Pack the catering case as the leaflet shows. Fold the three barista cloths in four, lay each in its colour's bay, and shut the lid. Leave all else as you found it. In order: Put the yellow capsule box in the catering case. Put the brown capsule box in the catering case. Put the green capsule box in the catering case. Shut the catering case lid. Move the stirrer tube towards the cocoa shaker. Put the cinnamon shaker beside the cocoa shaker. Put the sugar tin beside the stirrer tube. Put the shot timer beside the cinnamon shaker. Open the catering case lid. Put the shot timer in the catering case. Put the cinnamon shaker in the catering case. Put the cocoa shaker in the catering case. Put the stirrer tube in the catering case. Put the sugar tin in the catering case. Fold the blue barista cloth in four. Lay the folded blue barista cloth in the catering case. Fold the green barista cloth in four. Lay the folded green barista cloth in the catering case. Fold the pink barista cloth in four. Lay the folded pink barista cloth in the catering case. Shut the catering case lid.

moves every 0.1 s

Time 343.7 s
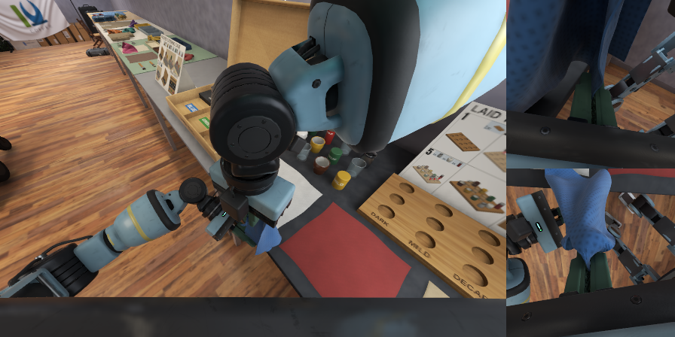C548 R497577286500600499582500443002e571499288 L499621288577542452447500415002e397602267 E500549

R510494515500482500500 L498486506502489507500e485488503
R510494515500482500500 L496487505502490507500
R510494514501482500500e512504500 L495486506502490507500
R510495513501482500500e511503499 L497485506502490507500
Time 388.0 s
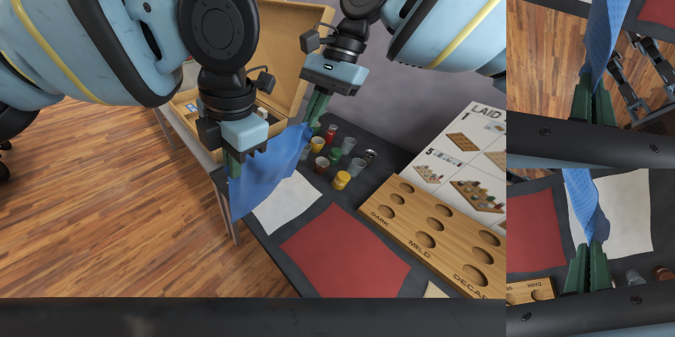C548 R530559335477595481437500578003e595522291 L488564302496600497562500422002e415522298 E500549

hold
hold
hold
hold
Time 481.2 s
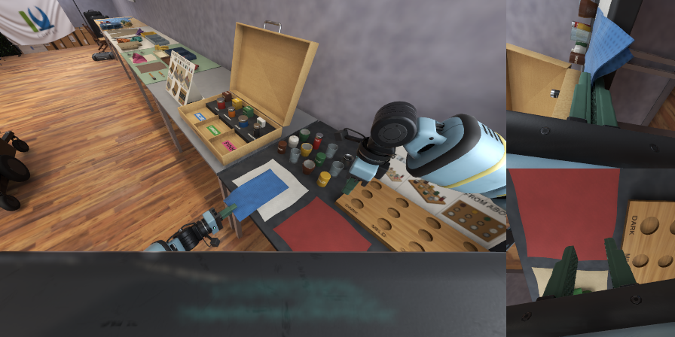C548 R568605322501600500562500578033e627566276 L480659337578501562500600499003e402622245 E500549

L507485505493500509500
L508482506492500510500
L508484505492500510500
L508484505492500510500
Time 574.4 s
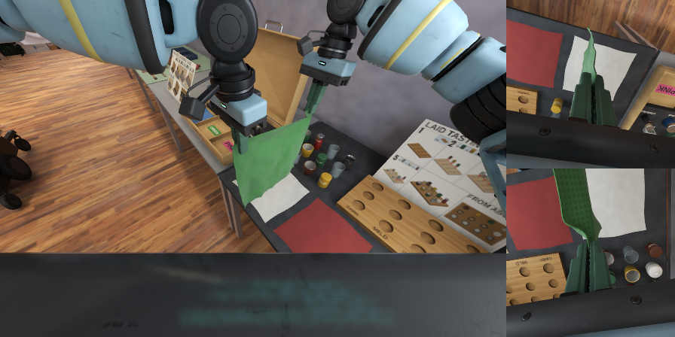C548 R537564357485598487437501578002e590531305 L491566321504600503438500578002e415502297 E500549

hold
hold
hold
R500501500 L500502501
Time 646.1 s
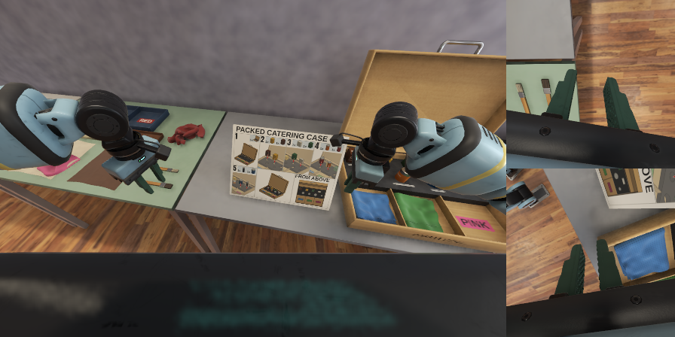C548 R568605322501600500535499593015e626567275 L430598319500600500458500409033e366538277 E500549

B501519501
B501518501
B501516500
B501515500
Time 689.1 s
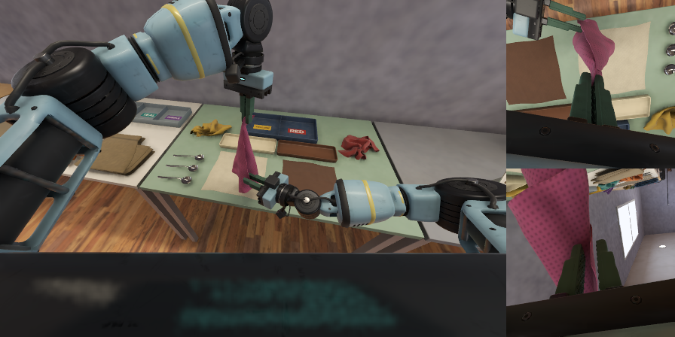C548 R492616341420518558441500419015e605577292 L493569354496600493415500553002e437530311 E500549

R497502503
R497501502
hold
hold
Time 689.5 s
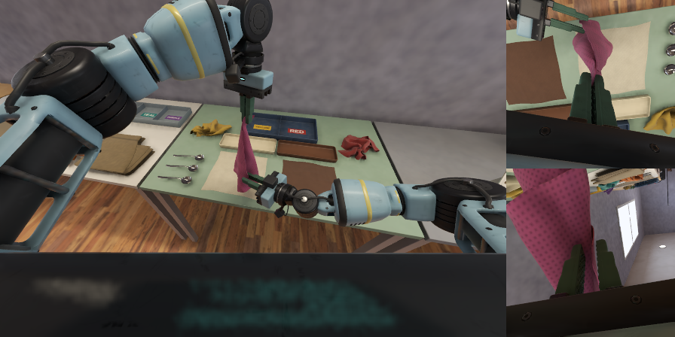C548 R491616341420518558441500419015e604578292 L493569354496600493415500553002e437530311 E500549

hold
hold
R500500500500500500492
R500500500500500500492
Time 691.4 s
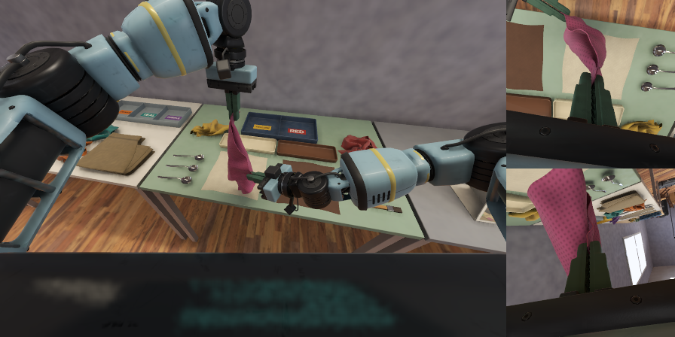C548 R495608337427543553441499420002e603549300 L483568356498600491404500527002e428530311 E500549

R506487493492500489500 L485497502500487500500
R506487493492500490500 L484497502499486500500
R507487493492501490500 L485497502499486500500
R508487492492501490500 L485497502500487500500e486492496
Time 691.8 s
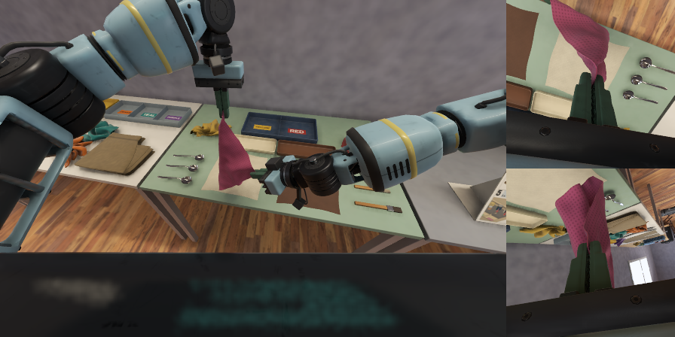C548 R498603334435560547440499420002e597526301 L477567357500600490400501506002e423531310 E500549

R508486493492500489500 L485496502500487500500e486488495
R506486492492500489500 L485496502500486500500e487492496
R505485493492500490500 L487499501499486500500e489498497
R504484494492500490500 L489500501500487500500e490500497
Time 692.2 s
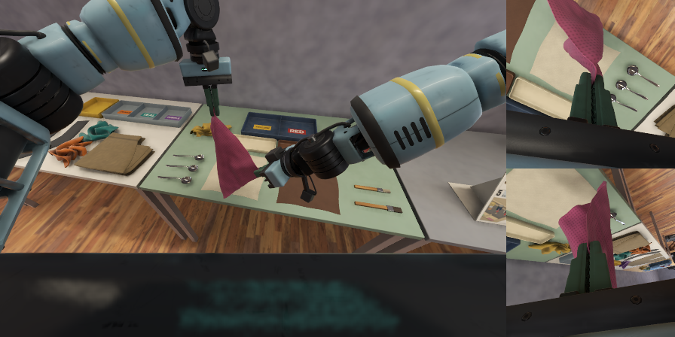C548 R501596330446574540440499420002e585502295 L471566357502599490401501485002e417527309 E500549

R504484495493501490500 L492500500500488500500e491500497
R503488497495501492500e461464477 L495501499500491500500
R502493498496501494500e479482486 L497501499499494500500
R500494499e490491492 L499500500499495500500
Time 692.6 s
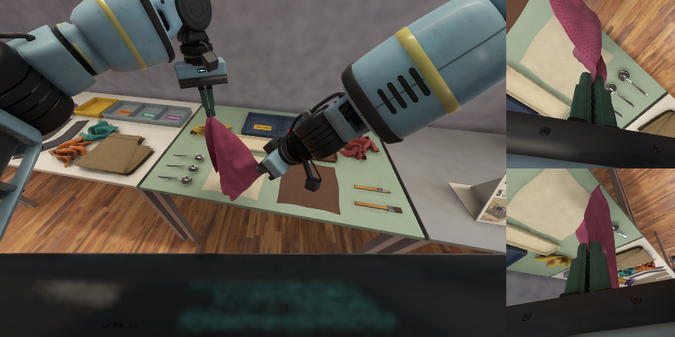C548 R503592329456583533439499421002e570486286 L468567357503599490404500471002e415528308 E500549

R500491501499500497500e495492492 L500497500501495500500
R501497498497500496500e497497498 L499504498500495500500
R499493497496500497500e502497497 L498500499500496499500
R499490495495500494500e520508505 L497501499499493500500
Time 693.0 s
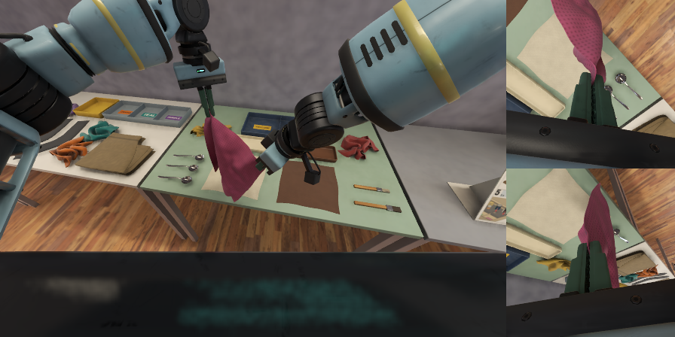C548 R502589329460586530439499421002e568484284 L467567357505599490407501464002e413528308 E500549

R500482494494500492500e533516510 L497499499500489500500
R503481494492501491500e528517511 L496501498500486500500
R503482494491501490500e516515510 L495503498499486500500
R501479495492500489500e508510507 L494498498500487500500
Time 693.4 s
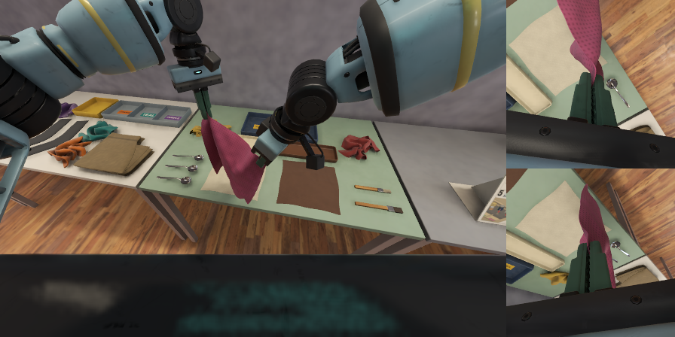C548 R503580325472594521438499422002e579490287 L465567356506599490415500447002e409528306 E500549

R501478495493500490500e501507506 L495498498500487500500
R502485494491501490500e497510510 L495507497498486500500
R502481495492501490500e495507508 L496503499499486500500
R501476495493500490500e492503505 L496495499501487500500
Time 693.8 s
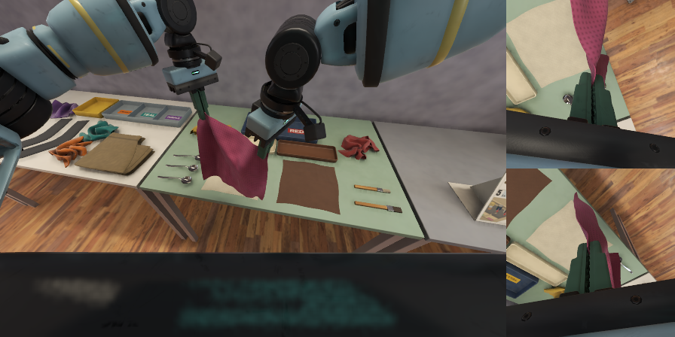C548 R503571324486599510438500422002e579493290 L464566355508599492428501431002e406527305 E500549

R502484494492500490500e490508509 L495505497499487500500
R501488497496500493500e493504505 L497500499500492500500
hold
L500504500499500500500
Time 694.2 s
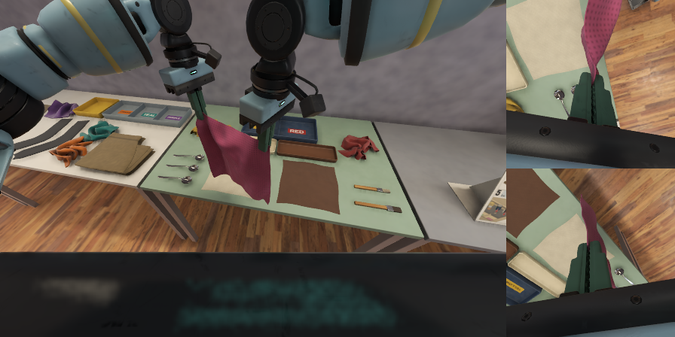C548 R504566322497600503438500422002e576495293 L462568355509599492437500423002e405528305 E500549

hold
R500499500
hold
R500500500 L500501500
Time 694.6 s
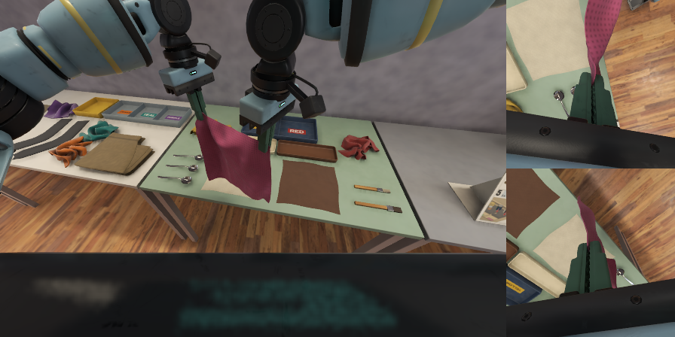C548 R504566322497600503438500422002e576495292 L462567355509599493437500423002e404528305 E500549

L500501500
hold
hold
hold
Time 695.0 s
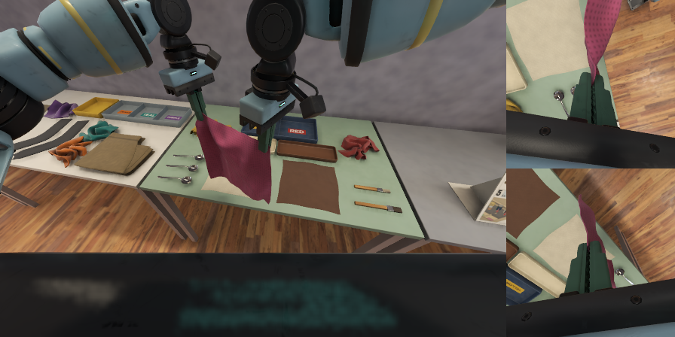C548 R504566322497600503438500422002e576495292 L462567355509599493436500423002e404528305 E500549

hold
hold
hold
hold
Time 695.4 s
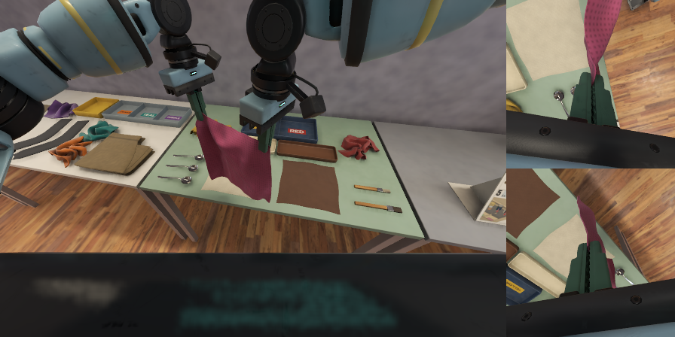C548 R504566322497600503438500422002e576495292 L462567355509599492436500423002e404528305 E500549

hold
hold
hold
hold
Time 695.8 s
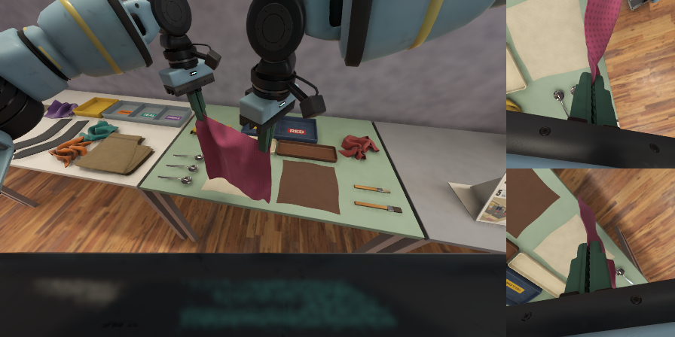C548 R504566322497600503438500422002e576495292 L462567355509599493436500423002e404528305 E500549

B501501497
B502504490
B504508481
B506511472
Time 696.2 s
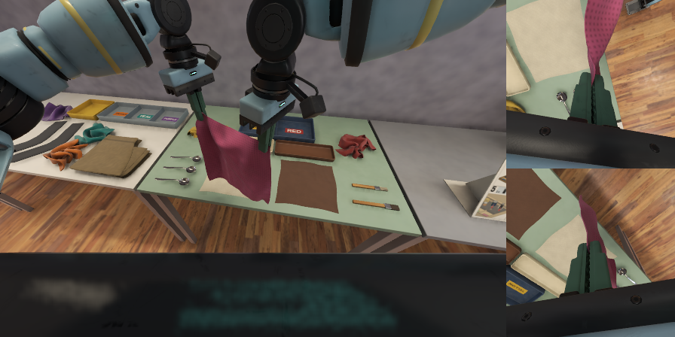C548 R504566322496600503438500422002e576495292 L462567355509599493436500423002e404528306 E500549

B507514463
R499500501499501500500 B509517455
R500500500 B511520448
R500500500500500500500 B513523441
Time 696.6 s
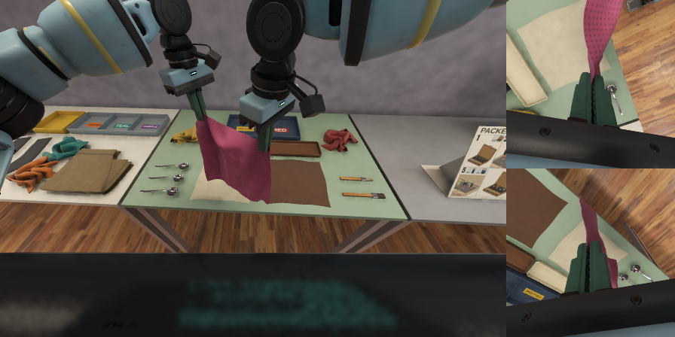C548 R504566322496600503437500422002e576495293 L462567355509599493436500423002e404528305 E500549

B514525435
R499500501 B515526430
B516527427
L501500500 B517529423
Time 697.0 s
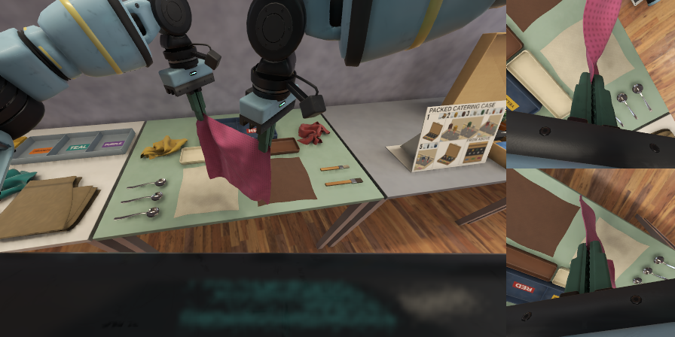C548 R504566322496600503437500422002e576495293 L462567355509599492437500423002e404528305 E500549

B517530421
B517530419
B517530420
B518530420
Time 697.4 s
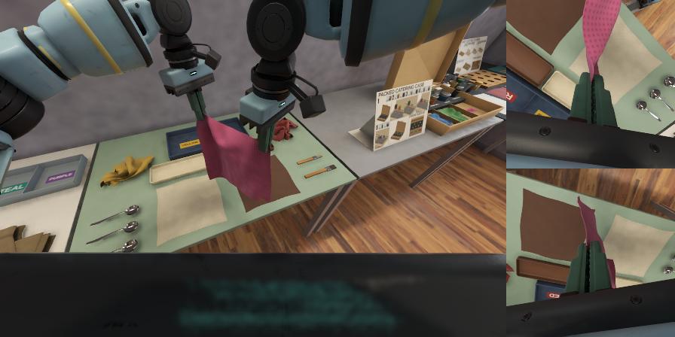C548 R504566322496600503437500422002e576495293 L462567355509599492436500423002e405528305 E500549

B517529423
B516528426
B515526431
B514525435
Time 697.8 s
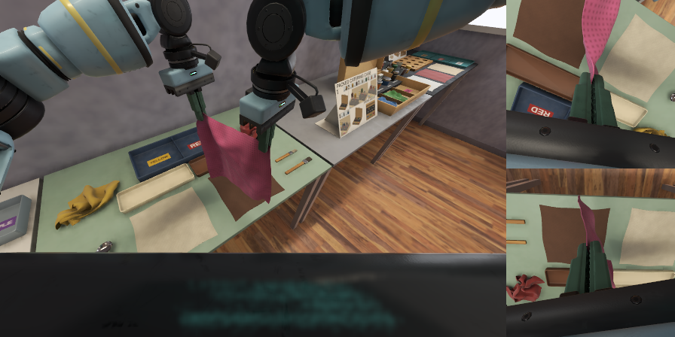C548 R504566322496600503437500422002e576495293 L462567355509599492436500423002e405528305 E500549

B512522441
B511520448
B510517455
B508514463
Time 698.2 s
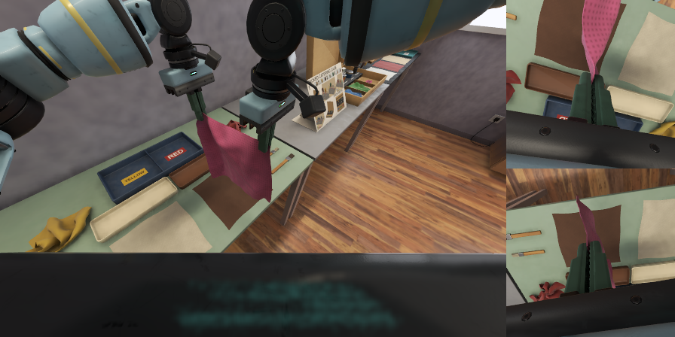C548 R504566322496600503437500422002e576495292 L462567355509599492436500423002e405528305 E500549

B505511471
B503508480
B502504489
hold
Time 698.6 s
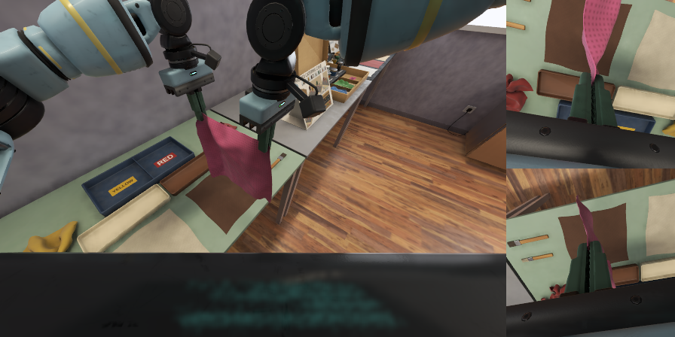C548 R504566322496600503437500422002e576495293 L462567355509599492437500423002e405528305 E500549

hold
hold
hold
hold
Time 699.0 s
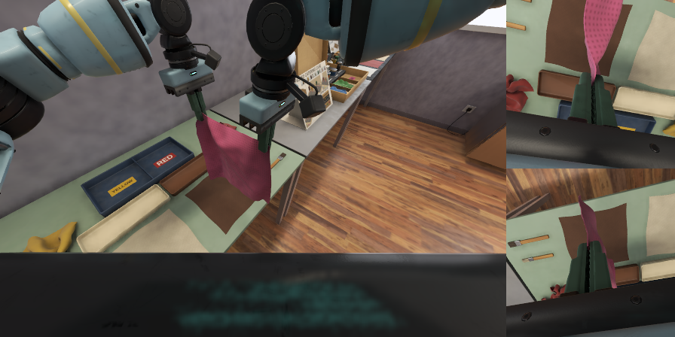C548 R504566322496600503437500422002e576495293 L462567355509599492437500423002e404528305 E500549

hold
hold
hold
hold
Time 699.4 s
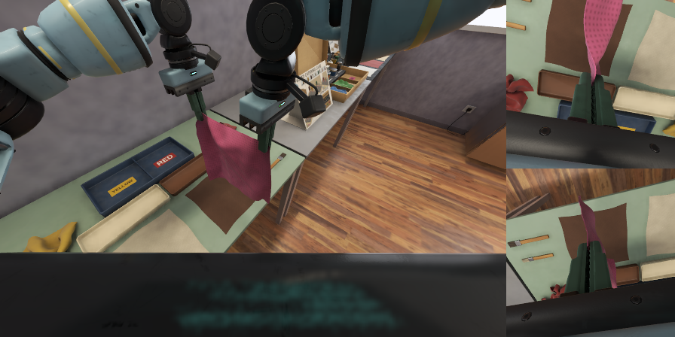C548 R504566322496600503437500422002e576495292 L462567355509599493437500423002e404528305 E500549

hold
hold
hold
hold
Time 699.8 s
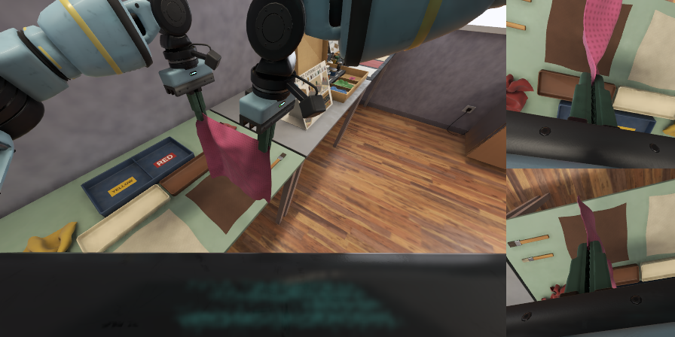C548 R504566322496600503437500422002e576495293 L462567355509599493437500423002e404528305 E500549

hold
hold
hold
hold
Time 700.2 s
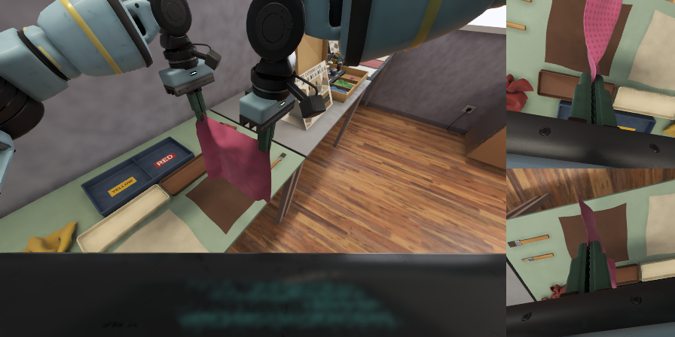C548 R504566322496600503437500422002e576495293 L462567355509599493437500423002e404528305 E500549

hold
hold
hold
hold
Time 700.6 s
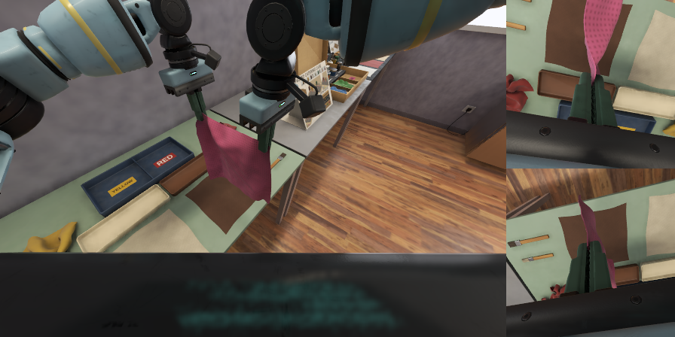C548 R504566322496600503437500422002e576495293 L462567355509599493437500423002e404528305 E500549

hold
hold
hold
hold
hold
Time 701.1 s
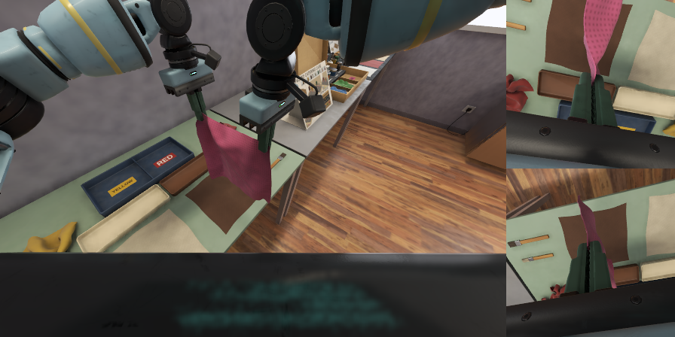C548 R504566322496600503437500422002e576495293 L462567355509599493437500423002e404528305 E500549

hold
hold
hold
hold
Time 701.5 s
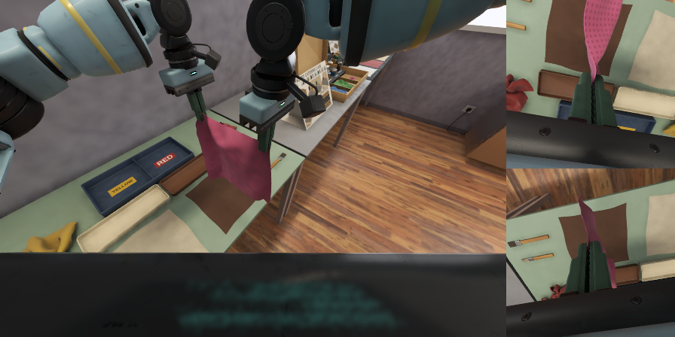C548 R504566322496600503437500422002e576495293 L462567355509599493437500423002e404528305 E500549

hold
R500501500 L500501500
R500507501499500500500e508525517 L500508501499500500500e499517506
R500517501498500500500e516556537 L500519502498500500500e498538514
R501526503497500500500e515574544 L500529503e496552519
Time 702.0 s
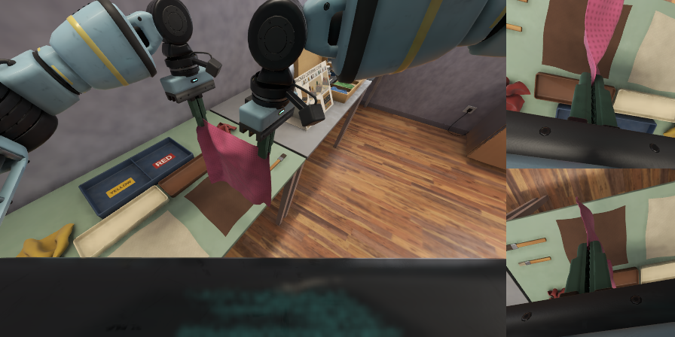C548 R504569318496600500438498422002e579504296 L462571351509599490437498423002e404533304 E500549

R501527503e509574538 L500528502499500500500e495553518
R500524500e504565530 L500522499e497547515
R499521497e499556523 L500519497e499541513
R500517498e497546518 L500516498e500535511
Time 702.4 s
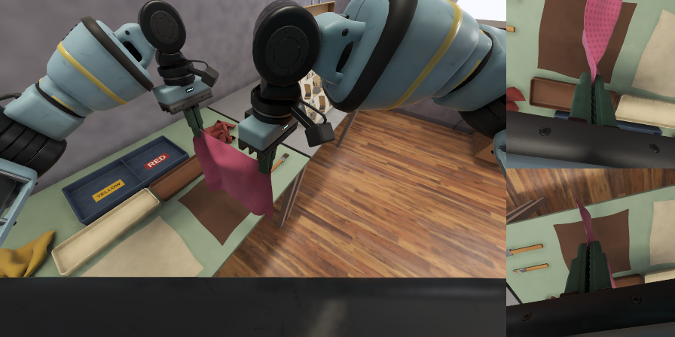C548 R504569308496600500438498422002e582523300 L462571341509599490437498423002e402544300 E500549

R500517500501501500500e496543516 L500516500e500532510
R500518500e494545515 L500517500501500500500e499529509
R500518499501500500500e492547514 L500516499e497524507
R500514498e490543512 L500512499501500500500e498518506
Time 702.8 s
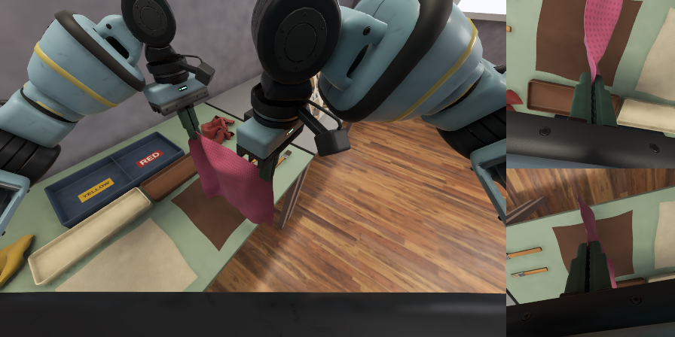C548 R504565301496600501437498422002e580532300 L462567334510599491437499423002e402546297 E500549

R500508498501500499500e488536510 L500506499e499512505
R500501500501500499500e490521506 L500500499501501500500
R499499500501500500500e496507502
Re499501500
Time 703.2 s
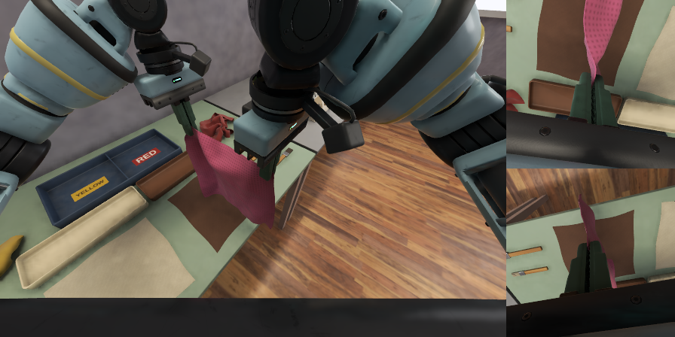C548 R504561298496600503437500422002e576537300 L462562331509599493436500423002e401543296 E500549

hold
hold
hold
hold
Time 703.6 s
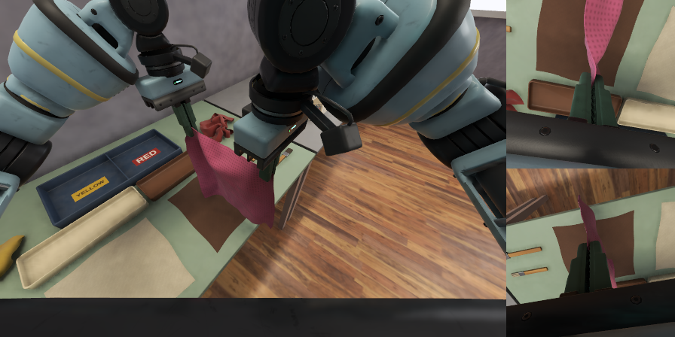C548 R504561298496600503437500422002e576537300 L462563331509599493436500423002e401544296 E500549

hold
R501501501 L500502501
R503507503e507498498 L503507504500499500500e500497500
R505513505e513495497 L505513507e500494500
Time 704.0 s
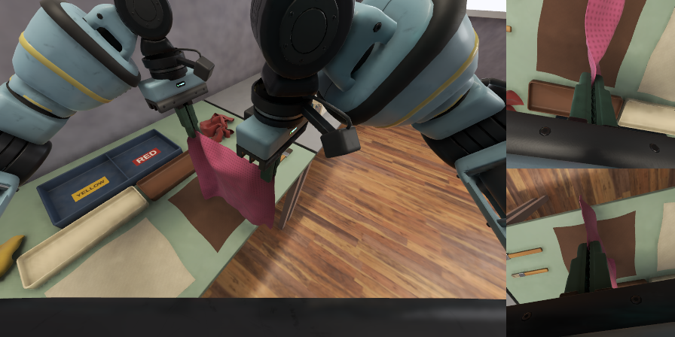C548 R505563299496600503437500422002e578537300 L463565332509599493437500422002e401544296 E500549

R507515508e515493496 L507514509500499500500e501493500
R508515510e516494495 L508514509e504493502
R508514510e515493495 L509513510e506492502
R509514510e514494495 L509514511e507493503
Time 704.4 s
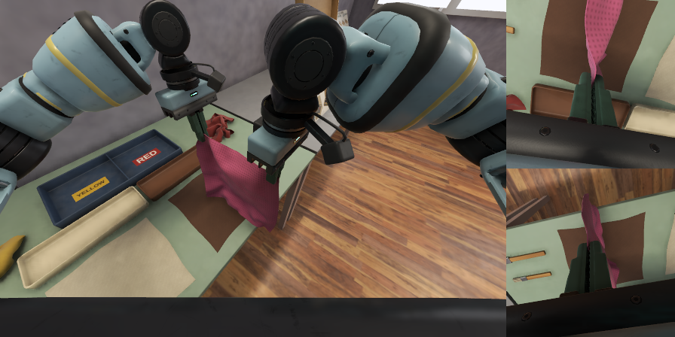C548 R507569303496600503437500422002e584534298 L466571336509599492437500422002e403541296 E500549

R510513512e513499496 L510512511500500500500e509497504
R510513512 L509513511
R509513512 L509512512
R509513511 L508513512
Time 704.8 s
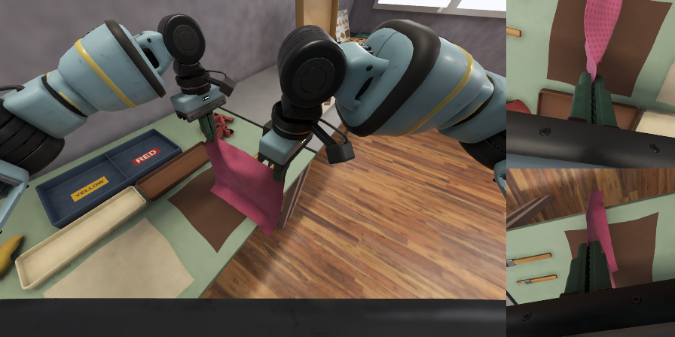C548 R512574308496600503437500422002e589535297 L470575341509599492437500422002e407540298 E500549

R509513510 L508514511
R508513510 L509514511
R509513510 L508513511
R509513511 L508513511
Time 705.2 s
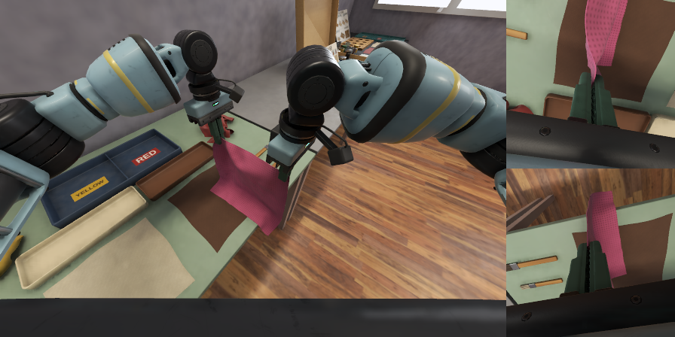C548 R516581313496600503437500422002e592539296 L474582346509599492437500422002e413542300 E500549

R508513511 L508513511
R508512511 L508513510
R509512511 L508513510
R509514511 L509514510
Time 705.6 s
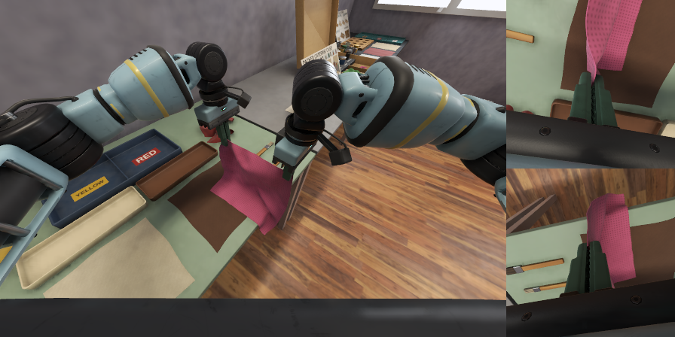C548 R520586318496600503437500422002e595542295 L478587351509599492437500422002e418545301 E500549

R508515510 L509513510
R508514510 L508513510
R508514510 L508514511
R508513510e504503497 L508514512
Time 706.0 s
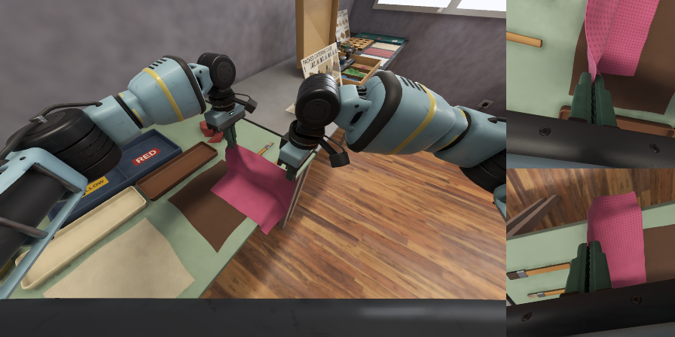C548 R523593322496600503437500422002e597546294 L482594356509599492437500422002e425547302 E500549

R508513511 L509513511
R508514511 L509513510
R508515510 L508516510
R509512511 L508513511
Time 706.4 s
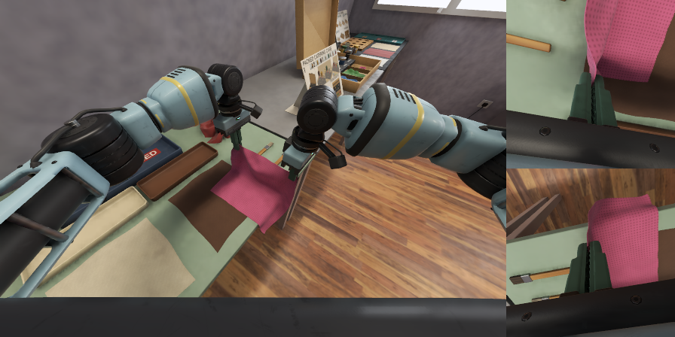C548 R527599327496600503437500422002e598549293 L485601361509599492437499422002e434549303 E500549

R509514510 L508513510
R508514509 L508513509
R505508506 L505508506
hold
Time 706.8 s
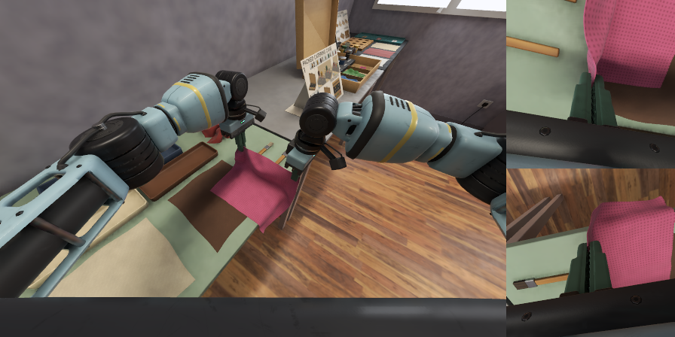C548 R530604330496600503437500422002e599551292 L488605364509599492437499422002e443551302 E500549

hold
hold
hold
hold
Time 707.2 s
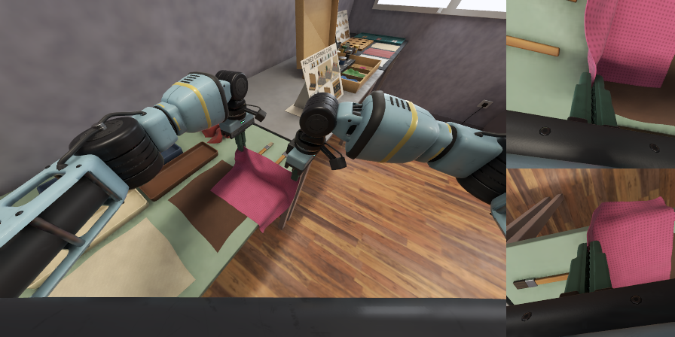C548 R530604331496600503437500422002e600551292 L488605364509599492437500422002e443551302 E500549

L501500500
L501500501
hold
hold
